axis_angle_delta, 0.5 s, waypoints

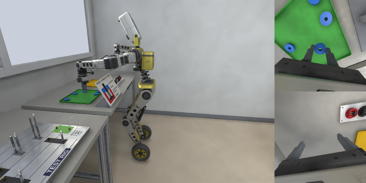R 336 -348 172, 0 0 -100, -9 100 0, 110. L 415 399 64, 0 0 -100, -70 71 0, 39. Base. Camera -151 1414 449, 12 -93 -34, -99 -13 0

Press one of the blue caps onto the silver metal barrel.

right position: 0.0 0.0 0.0; rotation: 0.35 -0.35 0.87 0.4
left position: -1.3 -5.9 3.2; rotation: -0.03 1.00 0.03 0.1; gripper: 0.0
base: -0.1 0.0 0.0
